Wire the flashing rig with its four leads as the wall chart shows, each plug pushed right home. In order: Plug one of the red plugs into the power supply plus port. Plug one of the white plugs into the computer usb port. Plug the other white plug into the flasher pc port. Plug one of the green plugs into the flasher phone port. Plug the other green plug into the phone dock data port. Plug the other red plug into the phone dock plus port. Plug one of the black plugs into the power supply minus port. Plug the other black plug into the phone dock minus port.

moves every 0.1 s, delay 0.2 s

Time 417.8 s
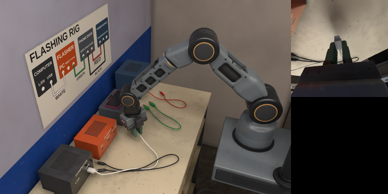C534 R489704478512599502577490563016e546599468

R485503471498481504500
R485503469498481504500
R484502469498482504500
R483502471498483503500
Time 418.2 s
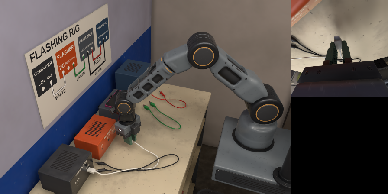C534 R481705464505600502555495584016e544601463

R482503475498485503500
R482502481498489503500
R482502489499493502500
R480500497
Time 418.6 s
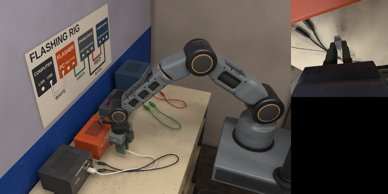C534 R475706455501600501539499592016e541604458

R480500503500499500500
R484500506
R490500505
R495500503
